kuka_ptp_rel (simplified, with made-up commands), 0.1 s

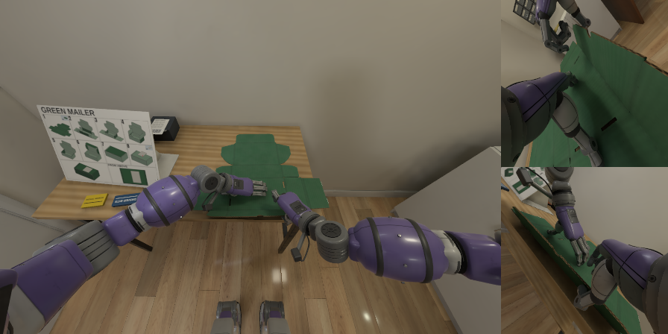R joints 50 56 -95 121 -31 -46 91, 357 -99 847, 32 16 -93, 83 42 36, 28, tips 16 17 107, 16 77 107, 6 44 74, -10 40 66. L joints 43 30 -57 89 58 -45 -58, 441 26 801, 34 -1 -94, 0 100 -1, 96, tips 15 37 106, 21 -130 106, 4 -130 108, -13 -131 104. Torso joints 510. Base. Head 0 52. Camera 112 0 1398, 62 0 -79, 0 -100 0

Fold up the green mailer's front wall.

R: PTP_REL {A1 0.62, A2 -0.02, A3 -0.02, A4 -0.20, A5 1.12, A6 0.25, A7 -0.57}
R: GRIP(26.6)
L: PTP_REL {A1 -0.04, A2 -0.05, A3 -0.03, A4 -0.16, A5 0.05, A6 0.12, A7 -0.13}
